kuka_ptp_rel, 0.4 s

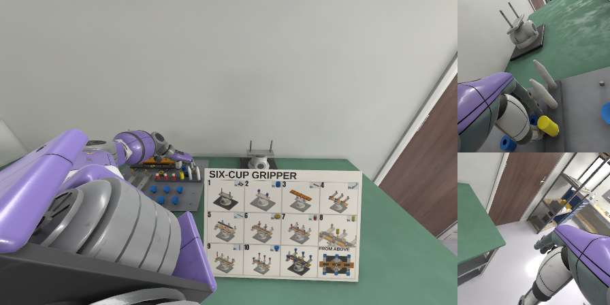R joints 25 134 37 111 119 -70 43, 422 -224 475, 0 0 -100, 100 0 0, 96, tips 15 -12 123, 21 106 124, 4 106 125, -13 107 122. L joints 142 114 -130 55 130 -56 -77, 212 708 28, 2 0 -100, -100 4 -2, 14, tips 15 -28 124, 24 -54 126, 6 -61 125, -10 -40 66. Torso joints 434. Base. Head 63 32. Camera 126 80 519, 39 76 -52, 89 -45 0

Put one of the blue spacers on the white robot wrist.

L: PTP_REL {A1 -5.82, A2 0.93, A3 8.03, A4 3.54, A5 -2.25, A6 -1.55, A7 3.62}
L: GRIP(0.0)
L: SET_thumb({thumb_x 0.7, thumb_y -7.1, thumb_z -2.2})
L: SET_index({index_x -1.1, index_y 4.4, index_z -1.7})
L: SET_middle({middle_x 0.2, middle_y 3.9, middle_z -1.6})
L: SET_ring({ring_x 0.0, ring_y -0.1, ring_z -4.3})
